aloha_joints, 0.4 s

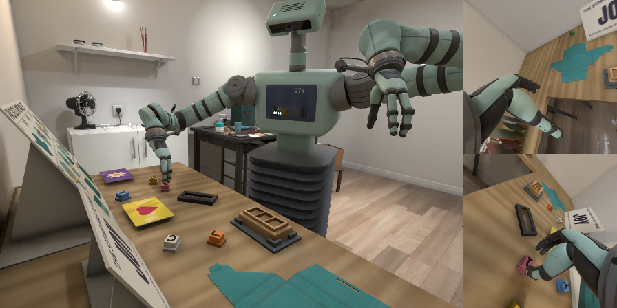R joints 34 57 -20 104 101 -81 -2, 501 -250 45, 0 0 -100, 55 84 0, 37, tips 13 15 104, 18 64 105, 4 64 105. L joints 73 89 -42 135 111 -118 128, 440 290 240, 0 0 -100, -90 -43 0, 81, tips 13 10 103, 18 -89 104, 3 -90 105. Torso joints 205. Base. Camera 992 272 290, -84 -49 -24, -51 86 3
[1.274, 1.559, -0.728, 2.355, 1.938, -2.066, 2.230, 1.00, 0.013, 0.010, 0.103, 0.018, -0.089, 0.104, 0.003, -0.090, 0.105, 0.596, 1.003, -0.346, 1.819, 1.766, -1.407, -0.032, 0.45, 0.013, 0.015, 0.104, 0.018, 0.064, 0.105, 0.004, 0.064, 0.105, 0.205, 0.000, 0.000, 0.000]

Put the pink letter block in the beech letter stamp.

[1.278, 1.562, -0.727, 2.356, 1.943, -2.068, 2.229, 1.00, 0.013, 0.010, 0.103, 0.018, -0.089, 0.104, 0.003, -0.090, 0.105, 0.592, 1.002, -0.346, 1.818, 1.767, -1.405, -0.040, 0.45, 0.013, 0.015, 0.104, 0.018, 0.065, 0.105, 0.004, 0.064, 0.105, 0.205, 0.000, 0.000, 0.000]
